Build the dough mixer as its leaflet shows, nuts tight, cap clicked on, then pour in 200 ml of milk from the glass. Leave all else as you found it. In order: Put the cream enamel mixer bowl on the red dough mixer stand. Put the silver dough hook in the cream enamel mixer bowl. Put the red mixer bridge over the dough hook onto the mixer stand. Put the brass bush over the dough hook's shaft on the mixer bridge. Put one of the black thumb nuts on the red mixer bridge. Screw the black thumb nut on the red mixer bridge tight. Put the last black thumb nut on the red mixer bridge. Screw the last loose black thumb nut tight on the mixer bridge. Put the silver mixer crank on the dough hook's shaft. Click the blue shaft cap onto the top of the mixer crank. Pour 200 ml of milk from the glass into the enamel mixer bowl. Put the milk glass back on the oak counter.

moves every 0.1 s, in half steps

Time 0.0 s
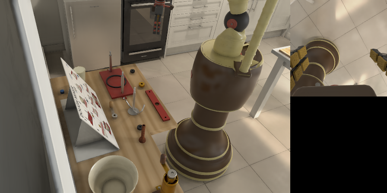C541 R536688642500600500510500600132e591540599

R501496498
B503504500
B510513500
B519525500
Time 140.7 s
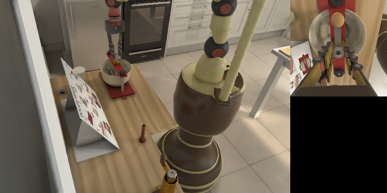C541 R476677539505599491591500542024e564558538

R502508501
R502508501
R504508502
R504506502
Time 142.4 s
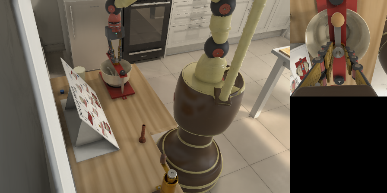C541 R476685539505599491591500542024e561561538

hold
hold
R504498502500500500515
hold
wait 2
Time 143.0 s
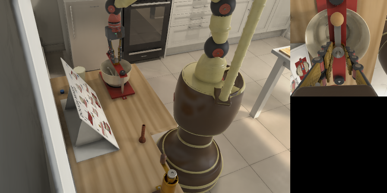C541 R476685539505599491591499542027e561561538

hold
hold
R501488503
R501468503
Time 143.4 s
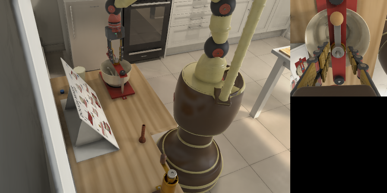C541 R476685539505599491591499542039e561560538

R501450503499500502500
R504442502
R498448499500496500503
R478458494500492500500
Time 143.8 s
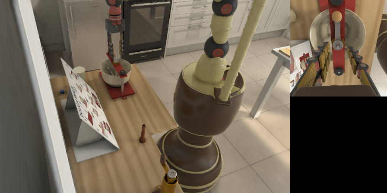C541 R476674539504600491590500543039e566558538

R455468487502482501500
R433474478504466502500
R415474470505450503500
R406474465506436505500
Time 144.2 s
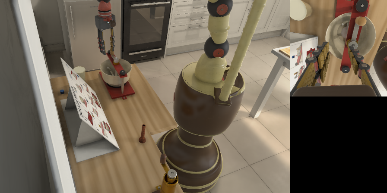C541 R462669534505600494578500562042e556561536

R399472465506428510500
R401472465506424512500
R403472466506420512500
R401472465503420512500
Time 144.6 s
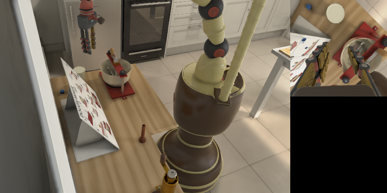C541 R441663526500600500534500594042e543568531

R399472466501422512500
R397472465501424512500
R399474465498430513500
R407474468497440510500
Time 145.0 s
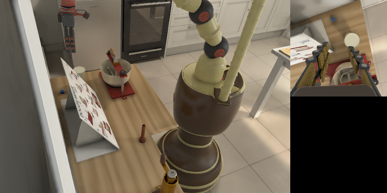C541 R419658518493600499480500598042e529579528

R422482473497454507500
R439500479497474505500
R458524486497488505500
R479552492
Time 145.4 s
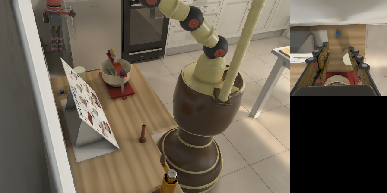C541 R405659512491599496458500591042e517593526

R495576497
R502596501
R504606502
R505614503
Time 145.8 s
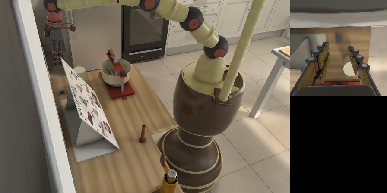C541 R404678512490599495458500591042e515597526

R504614502
R504610502
R505604503
R505588503
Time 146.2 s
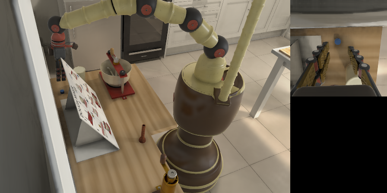C541 R404702512490599495458500591042e512604525

R504570502
R504550502
R504530502
R504512502
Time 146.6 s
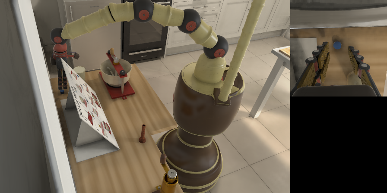C541 R404714512490599495458500591042e510609525

hold
hold
R501508498
R501522494
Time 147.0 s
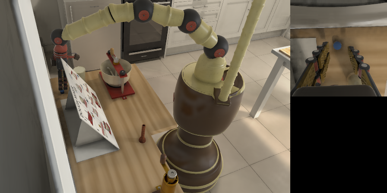C541 R404715512490599495458500591042e510610525

R501532494501500498500
R499530497502500501460
R500524500502500501460
R502516501500500500460
